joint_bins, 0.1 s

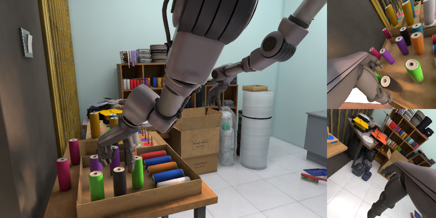R joints 27 -14 48 -22 -40 15, 624 -129 184, 0 0 -100, 100 0 0, 96, tips 15 -12 123, 26 105 124, 5 106 125, -16 106 122, -40 102 103. L joints -42 22 96 -29 -37 84, 189 454 133, 0 0 -100, -70 -72 0, 74, tips 15 -2 124, 25 -91 125, 5 -91 125, -11 -40 66, -27 -38 60. Torso joints 732. Base. Camera -416 502 420, 93 -30 -20, -31 -95 -2

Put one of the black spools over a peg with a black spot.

128 128 128 128 128 128 255 128 128 128 128 128 128 128 128 128 128 128 128 128 128 128 131 126 121 125 132 130 148 128 125 128 128 131 128 128 131 128 128 128 128 128 128 128 128 128 128 128
